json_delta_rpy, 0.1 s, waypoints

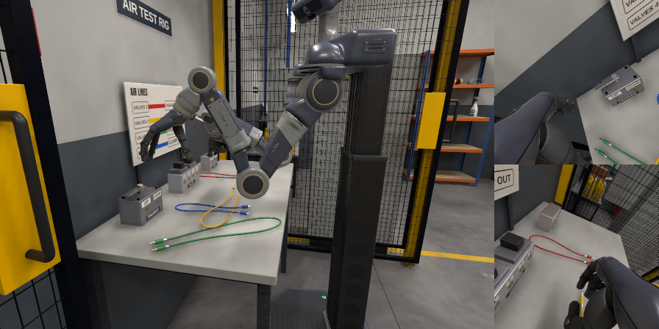R 459 -164 168, 22 -6 -97, -27 -96 0, 11, tips 18 29 106, 18 66 107, 6 44 74, -10 40 66, -22 39 60. L 498 237 262, 0 0 -100, -100 0 0, 96, tips 15 12 123, 21 -106 124, 4 -106 125, -13 -107 122, -28 -104 102. Base. Camera 210 941 430, 9 -96 -26, -100 -9 0

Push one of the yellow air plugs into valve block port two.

{"right": {"position": {"x": -21.7, "y": -4.6, "z": -26.7}, "rotation": {"roll": -0.8, "pitch": -2.0, "yaw": -19.9}, "grip": 0.12, "thumb": {"thumb_x": -0.1, "thumb_y": -0.4, "thumb_z": -0.1}, "index": {"index_x": -0.2, "index_y": 0.6, "index_z": 0.1}, "middle": {"middle_x": 0.0, "middle_y": 0.0, "middle_z": 0.2}, "ring": {"ring_x": -0.1, "ring_y": -0.2, "ring_z": 0.1}, "little": {"little_x": 0.0, "little_y": 0.0, "little_z": 0.4}}, "left": {"position": {"x": 0.1, "y": -0.2, "z": -0.2}, "rotation": {"roll": 0.0, "pitch": -0.1, "yaw": 0.0}}, "base": {"forward": 0.5, "left": 0.1, "turn_left": 0.0}}
